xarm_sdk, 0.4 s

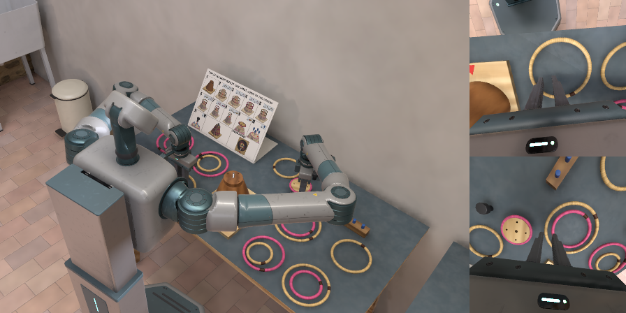R 604 -364 88, -1 0 -100, -94 -33 1, 22. L 402 88 49, 0 0 -100, 7 100 0, 22. Base. Camera -625 -791 1410, 64 39 -67, 55 -83 4
right.set_servo_cartesian([604.2, -364.0, 88.0, 179.2, 0.3, -70.8])
right.set_gripper_position(145)
left.set_servo_cartesian([401.8, 88.1, 49.3, 179.9, -0.1, 175.7])
left.set_gripper_position(147)
base.move(0.0, 0.0, 0.0)

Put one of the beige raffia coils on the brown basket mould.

right.set_servo_cartesian([620.8, -372.9, 41.7, 180.2, 0.0, -73.8])
left.set_servo_cartesian([398.9, 88.2, 42.2, 180.0, 0.0, 175.7])
base.move(0.2, 0.0, 0.0)
